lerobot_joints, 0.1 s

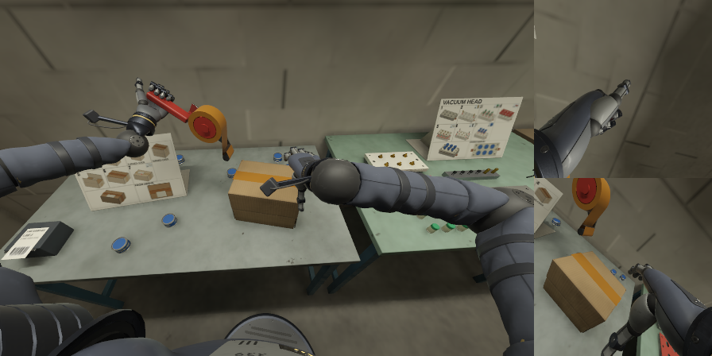R joints 76 28 -77 129 35 -92 73, 472 -7 1116, 23 4 -97, 92 31 24, 96, tips 15 -31 111, 21 123 112, 5 125 113, -12 125 109, -29 120 89. L joints 100 72 -117 96 -57 -44 -68, 661 424 1306, 58 -36 73, -79 -46 40, 0, tips 67 -95 80, 22 -47 74, 5 -41 69, -12 -38 67, -28 -40 69. Torso joints 783. Base. Head 9 47. Camera 130 13 1494, 67 11 -73, 16 -99 0
{"right_j1.pos": 76.5, "right_j2.pos": 28.5, "right_j3.pos": -77.2, "right_j4.pos": 129.3, "right_j5.pos": 34.5, "right_j6.pos": -92.0, "right_j7.pos": 73.4, "right_grip.pos": 100, "right_thumb_x.pos": 15.2, "right_thumb_y.pos": -31.5, "right_thumb_z.pos": 111.2, "right_index_x.pos": 20.9, "right_index_y.pos": 123.4, "right_index_z.pos": 112.3, "right_middle_x.pos": 4.5, "right_middle_y.pos": 124.6, "right_middle_z.pos": 113.1, "right_ring_x.pos": -12.2, "right_ring_y.pos": 124.9, "right_ring_z.pos": 109.3, "right_little_x.pos": -29.4, "right_little_y.pos": 120.4, "right_little_z.pos": 88.9, "left_j1.pos": 100.1, "left_j2.pos": 71.9, "left_j3.pos": -117.5, "left_j4.pos": 96.5, "left_j5.pos": -57.0, "left_j6.pos": -44.0, "left_j7.pos": -68.4, "left_grip.pos": 0, "left_thumb_x.pos": 66.5, "left_thumb_y.pos": -94.8, "left_thumb_z.pos": 79.5, "left_index_x.pos": 22.1, "left_index_y.pos": -47.2, "left_index_z.pos": 73.6, "left_middle_x.pos": 4.6, "left_middle_y.pos": -40.7, "left_middle_z.pos": 69.2, "left_ring_x.pos": -11.5, "left_ring_y.pos": -37.8, "left_ring_z.pos": 66.9, "left_little_x.pos": -28.0, "left_little_y.pos": -40.5, "left_little_z.pos": 68.8, "t1.pos": 782.8, "forward.pos": 0.0, "left.pos": 0.0, "turn_left.pos": 0.0, "pan.pos": 9.1, "tilt.pos": 47.0}

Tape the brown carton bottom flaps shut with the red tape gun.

{"right_j1.pos": 75.3, "right_j2.pos": 28.3, "right_j3.pos": -80.3, "right_j4.pos": 131.3, "right_j5.pos": 22.3, "right_j6.pos": -92.0, "right_j7.pos": 77.3, "right_grip.pos": 100, "right_thumb_x.pos": 15.2, "right_thumb_y.pos": -30.5, "right_thumb_z.pos": 112.2, "right_index_x.pos": 20.9, "right_index_y.pos": 124.4, "right_index_z.pos": 112.3, "right_middle_x.pos": 3.5, "right_middle_y.pos": 124.6, "right_middle_z.pos": 113.1, "right_ring_x.pos": -12.2, "right_ring_y.pos": 125.5, "right_ring_z.pos": 109.3, "right_little_x.pos": -29.0, "right_little_y.pos": 121.1, "right_little_z.pos": 88.2, "left_j1.pos": 101.3, "left_j2.pos": 68.6, "left_j3.pos": -117.6, "left_j4.pos": 101.2, "left_j5.pos": -47.4, "left_j6.pos": -46.5, "left_j7.pos": -80.4, "left_grip.pos": 0, "left_thumb_x.pos": 65.6, "left_thumb_y.pos": -95.6, "left_thumb_z.pos": 80.1, "left_index_x.pos": 22.6, "left_index_y.pos": -46.9, "left_index_z.pos": 70.4, "left_middle_x.pos": 4.8, "left_middle_y.pos": -42.0, "left_middle_z.pos": 64.8, "left_ring_x.pos": -11.5, "left_ring_y.pos": -39.1, "left_ring_z.pos": 63.0, "left_little_x.pos": -28.1, "left_little_y.pos": -41.1, "left_little_z.pos": 67.2, "t1.pos": 784.8, "forward.pos": 0.0, "left.pos": 0.0, "turn_left.pos": 0.0, "pan.pos": 9.0, "tilt.pos": 47.0}
